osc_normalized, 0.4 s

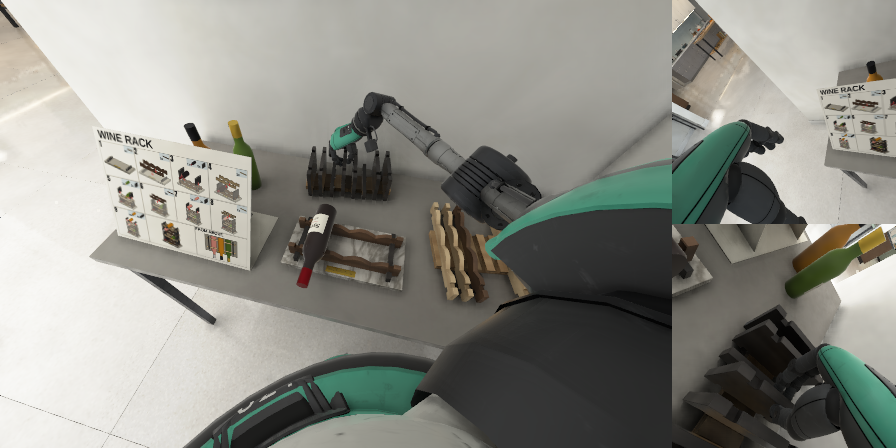R 635 -357 109, 15 -25 -96, 54 83 -14, 8, tips 15 37 124, 24 59 125, 7 60 125, -10 40 62, -21 39 56. L 485 356 516, 0 0 -100, -100 0 0, 96, tips 15 12 123, 21 -106 124, 4 -106 125, -13 -107 122, -28 -104 102. Base. Head -27 50. Camera 93 -35 603, 53 -29 -80, -45 -89 3

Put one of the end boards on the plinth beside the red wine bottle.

[-0.002, 0.002, 0.313, 0.000, 0.000, 0.000, 1.00, 0.000, 0.000, 0.000, 0.000, 0.000, 0.000, -0.002, -0.007, -0.001, 0.001, 0.002, -0.020, -0.005, 0.004, -0.014, 0.000, 0.000, 0.000, 0.000, 0.000, 0.000, -1.00, 0.000, 0.000, 0.000, 0.000, 0.000, 0.000, 0.000, 0.000, 0.000, 0.000, 0.000, 0.000, 0.000, 0.000, 0.000, 0.000, 0.000, 0.000, 0.000, 0.000]
